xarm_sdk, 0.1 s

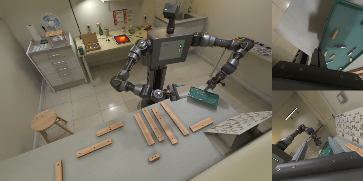R 537 -68 361, 0 100 0, 87 0 -49, 70. L 369 322 84, -14 -23 -96, 73 -68 5, 2. Base. Camera 1021 -526 975, -67 15 -73, 24 97 -2
right.set_servo_cartesian([536.9, -68.0, 360.6, -90.5, -60.8, 0.3])
right.set_gripper_position(542)
left.set_servo_cartesian([368.5, 321.5, 84.1, 176.7, 15.1, 46.4])
left.set_gripper_position(17)
base.move(0.0, 0.0, 0.0)

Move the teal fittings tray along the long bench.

right.set_servo_cartesian([536.7, -67.6, 360.8, -90.5, -60.9, 0.3])
left.set_servo_cartesian([387.1, 341.4, 80.0, 176.4, 14.8, 40.8])
left.set_gripper_position(0)
